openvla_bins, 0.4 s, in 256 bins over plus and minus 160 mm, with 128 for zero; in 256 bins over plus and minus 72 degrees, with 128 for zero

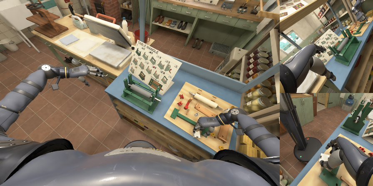R 379 255 634, -12 83 55, -95 -25 17, 31, tips 15 15 124, 15 78 125, 6 43 75, -10 40 66, -22 39 60. L -282 -81 629, 41 34 85, -84 51 20, 96, tips 15 12 123, 21 -106 124, 4 -106 125, -13 -107 122, -28 -104 102. Base. Camera 746, 0 -52 -85

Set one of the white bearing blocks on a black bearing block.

131 130 127 127 123 123 83 128 128 128 128 128 128 128 128 128 128 128 128 128 128 128 128 128 128 128 128 128 255 128 128 128 128 128 128 128 128 128 128 128 128 128 128 128 128 128 128
